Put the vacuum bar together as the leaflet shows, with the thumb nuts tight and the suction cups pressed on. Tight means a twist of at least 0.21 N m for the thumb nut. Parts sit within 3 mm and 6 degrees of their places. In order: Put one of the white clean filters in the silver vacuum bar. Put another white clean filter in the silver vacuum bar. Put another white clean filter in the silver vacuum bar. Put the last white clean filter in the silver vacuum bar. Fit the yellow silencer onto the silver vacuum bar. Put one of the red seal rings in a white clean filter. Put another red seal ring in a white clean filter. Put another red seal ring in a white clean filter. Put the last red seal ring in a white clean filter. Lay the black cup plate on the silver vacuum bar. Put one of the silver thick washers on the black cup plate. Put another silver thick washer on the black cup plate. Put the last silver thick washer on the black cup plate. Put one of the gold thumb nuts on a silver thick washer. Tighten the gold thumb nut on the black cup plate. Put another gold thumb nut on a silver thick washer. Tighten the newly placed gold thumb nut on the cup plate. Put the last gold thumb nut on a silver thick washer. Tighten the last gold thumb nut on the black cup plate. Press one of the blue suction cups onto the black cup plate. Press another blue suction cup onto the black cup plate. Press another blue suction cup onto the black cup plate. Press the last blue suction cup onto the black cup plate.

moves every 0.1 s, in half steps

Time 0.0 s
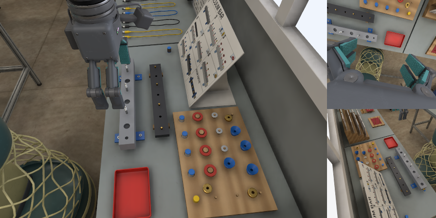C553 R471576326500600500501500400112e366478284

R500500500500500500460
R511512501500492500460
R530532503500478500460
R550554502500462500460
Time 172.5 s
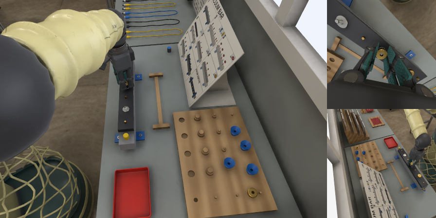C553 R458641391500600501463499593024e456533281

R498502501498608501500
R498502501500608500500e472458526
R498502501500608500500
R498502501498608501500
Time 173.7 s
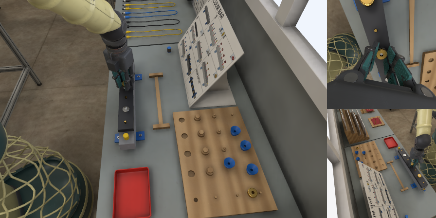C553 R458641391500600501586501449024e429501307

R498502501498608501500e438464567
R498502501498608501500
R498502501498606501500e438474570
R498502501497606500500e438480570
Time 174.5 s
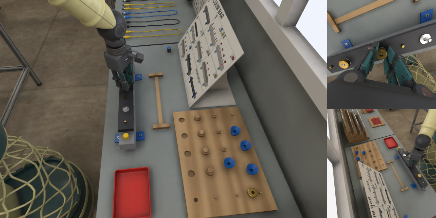C553 R458641391500600501442501418024e401492337

R497502502497602500500
R497502502498566501500
R497502502498524501500
hold
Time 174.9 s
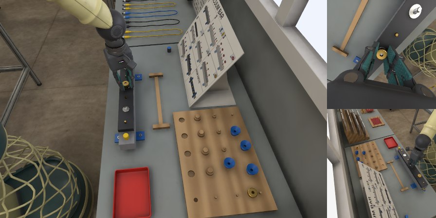C553 R458641391500600500410501457024e393492347

hold
R500500500500500500500
hold
hold
hold
R500500500500500500500
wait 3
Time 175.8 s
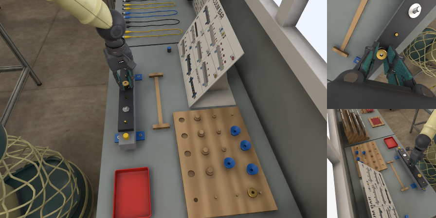C553 R458641391500600501409501458024e393492347

R498500501500492500514
R497502500498480501511
R497502500498446501500
R498500501500412500500
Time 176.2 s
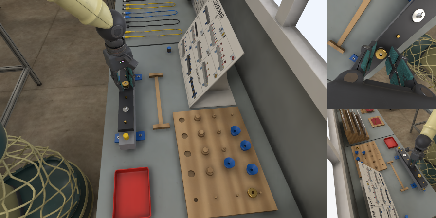C553 R457641391500600500420500440035e396492344

R500500500500398500500
R499500498500394500500e565506427
R498500501500394500500
R500500500500396500500
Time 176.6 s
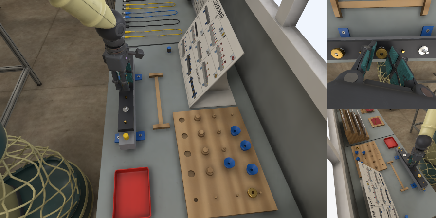C553 R457641391500600500488500401035e409493329

R503500500500396500500
R501500502501396502500e568526428
R500500500501396502500
R499500498500396500500e563536431
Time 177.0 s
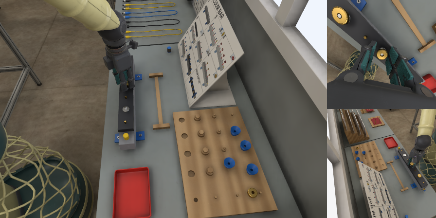C553 R458641391500600500563500423035e423498314

R498500501500394500500
R500500500500394500500
R500500500500396500500
R500500500500396500500e554548446
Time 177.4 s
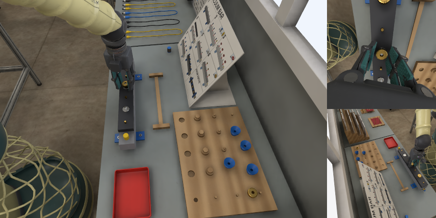C553 R458641391500600500600500493035e436507301

R498500501500396500500
R500500500500394500500
R497500500500394500500e546552455
R497498500501396502500
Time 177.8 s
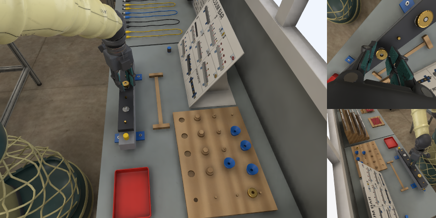C553 R457641391500600500574500568035e446518290

R500498500501396502500
R498500501500394500500e534548472
R498500501500394500500
R501500502500396500500
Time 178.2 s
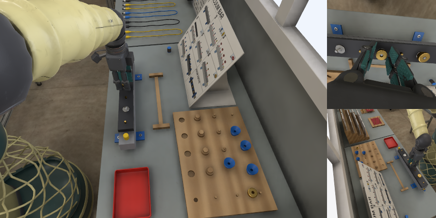C553 R457641391500600500502500600035e454529284

R501500502500396500500e526544478
R498500501500394500500
R500500500500394500500
R497500500500402500465e519536483
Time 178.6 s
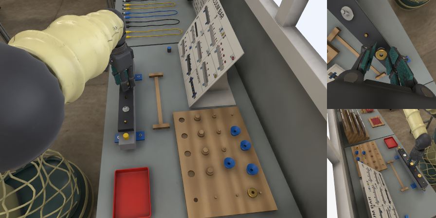C553 R458641391500600500429500570035e459537280

R498500501501434502500
R501502502501476502500
R498500501500534500500
R498500501500582500500
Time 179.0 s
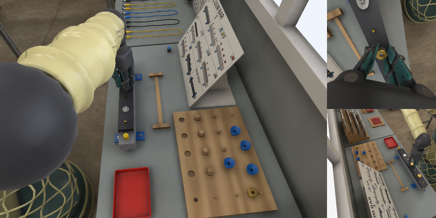C553 R458641390500600500418500557024e460540278

R498502501500600500500e484466515
R498502501500602500500
R498502501500604500500e477462520
R498500501500608500500
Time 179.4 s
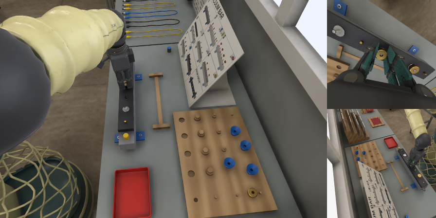C553 R458641391500600500481500598024e456531282

R500500500500608500500e473458523
R500500500498608501500
R500500500498608501500e466452531
R500500500497608500500
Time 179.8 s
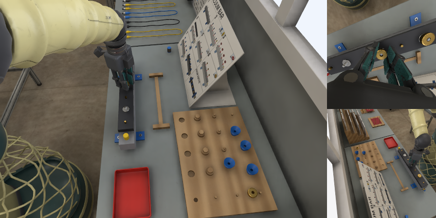C553 R458641391499600501559500580024e449521288

R499500498497608500500e459448539
R499500498497608500500
R499500498498608501500
R497500500498608501500e449452552
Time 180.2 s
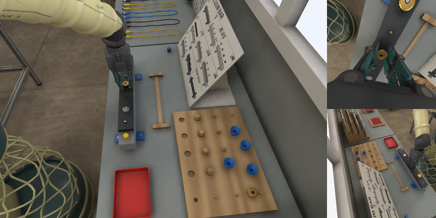C553 R458641391500600501599500510024e439510297

R497500500497606500500
R497500500498608501500e445456560
R497500500498608501500
R497500500498606501500
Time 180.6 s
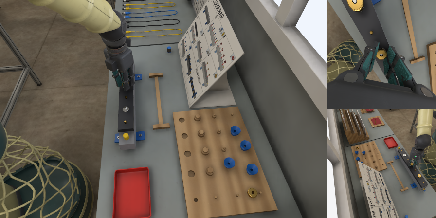C553 R458641391500600501575500434024e427500309

R497500500498608501500e438468567
R497500500498608501500
R497500500498608501500
R496500501498608501500
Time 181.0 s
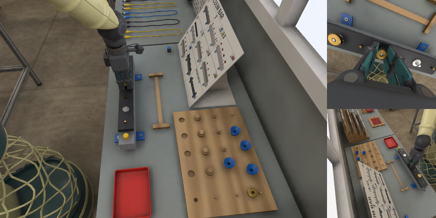C553 R458641391500600501502501400024e413494324

R496500501498606501500e438488570
R497500502498606501500
R497500502497608500500e437496573
R497500502497604500500
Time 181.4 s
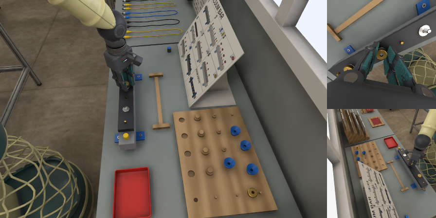C553 R458641391500600501428500431024e400492339

R497500502500570500500
R497500502500526500500
hold
hold
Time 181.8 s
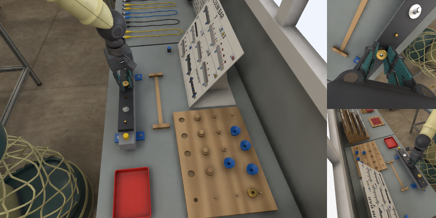C553 R458641391500600501410500457024e394492345

R497500502500494500514
R497500502500482500511
R498500501498446501500
R499500498498410501500
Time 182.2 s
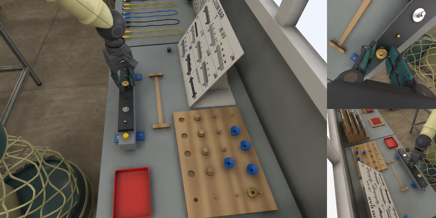C553 R457641391500600500420500440035e397492342

R502500499500396500500
R500500500502394499500e564506429
R500500503500394500500
R500500500500394500500
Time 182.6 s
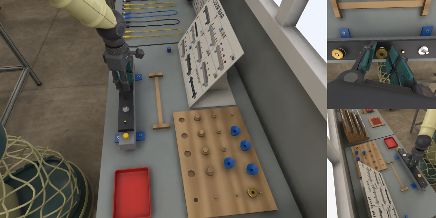C553 R458641391500600500488500401035e410493328

R500500500500396500500
R500500500500396500500e567528429
R500500500500394500500
R500500500500394500500
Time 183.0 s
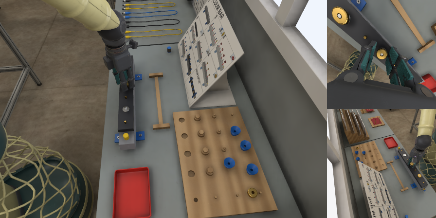C553 R458641391500600500564500423035e424499312

R497500500500396500500
R498500501500396500500e563546437
R500500500500396500500
R502502499500396500500
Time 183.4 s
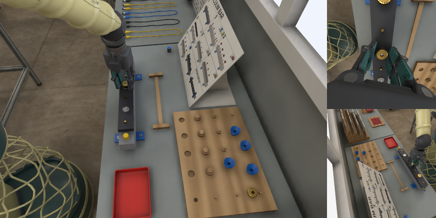C553 R458641391500600500600500493035e437508299

R498502501500396500500e551554451
R497500502500394500500
R500500500500394500500
R500500500500396500500e540550464
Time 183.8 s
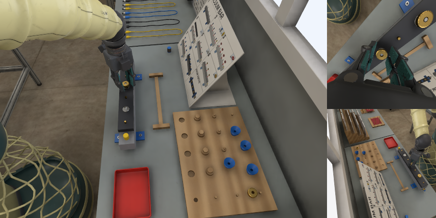C553 R458641391500600500574500568035e447519290

R498500501500396500500
R498502501500394500500
R498502501500394500500e531548474
R498500501500396500500
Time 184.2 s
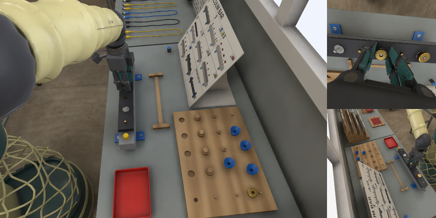C553 R457641391500600500502500600035e454530283

R500500500500396500500e526544478
R500498500500394500500
R499500498500394500500
R500500500500400500465e519536485
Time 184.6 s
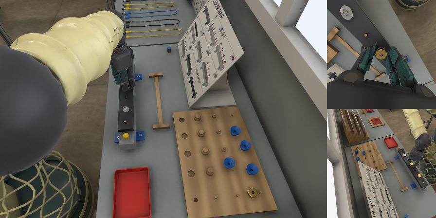C553 R458641391500600500429500570035e459538279

R498500501500434500500
R498500501500478500500
R497500502500534500500
R497500502500580500500e487476510
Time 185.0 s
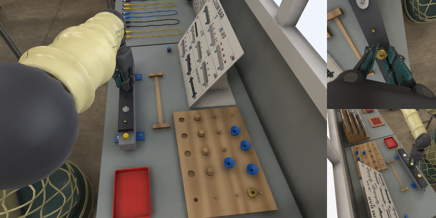C553 R458641391500600500417500556024e460540278

R497500502500600500500
R498500501501606502500
R498500501500608500500e479462516
R498500501500608500500
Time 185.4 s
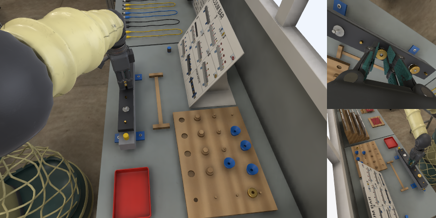C553 R458641391500600500481500598024e456532282

R498500501501608502500
R498500501500608500500e471454525
R498500501500608500500
R498500501500608500500
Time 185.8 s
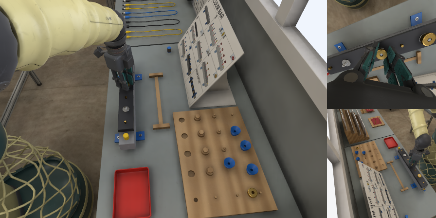C553 R458641391500600500559500581024e450522287

R498500501500608500500e461450538
R497500500500608500500
R497500500500608500500
R497500500498608501500e450452550
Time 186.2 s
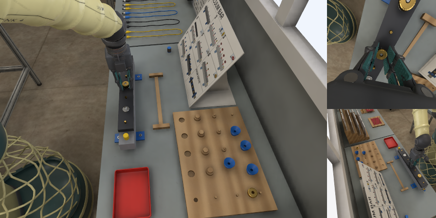C553 R458641391500600501599500511024e440511296

R497500500498608501500
R497500500498608501500e444454558
R497500500498608501500
R497502500498608501500
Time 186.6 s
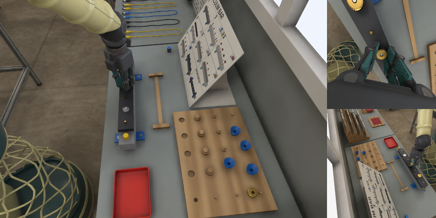C553 R458641391500600501575500434024e428501309

R497500500498608501500e440468566
R497500500498606501500
R497500500498606501500
R496500501498608501500e438480570
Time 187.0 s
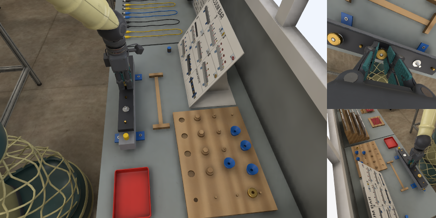C553 R458641391500600501503501400024e414494323

R496500501498608501500
R497500500498608501500
R497500500498608501500e437494573
R498500501497604500500
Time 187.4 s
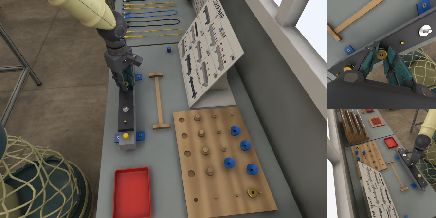C553 R458641391500600501428501431024e401492338

R498500501497570500500
R498500501498528501500
hold
hold
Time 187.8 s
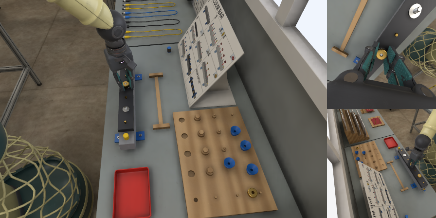C553 R458642391500600501410500457024e395492345

R498500501500492500515
R498500501500480500511
R498500501498446501500e535500460
R500500500498412501500
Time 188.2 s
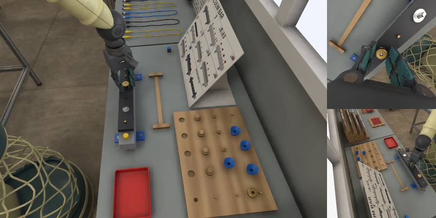C553 R457641391500600500420500440035e398492341

R502500499500396500500
R500500500500394500500
R497500500500396500500e565512427
R500500500500396500500
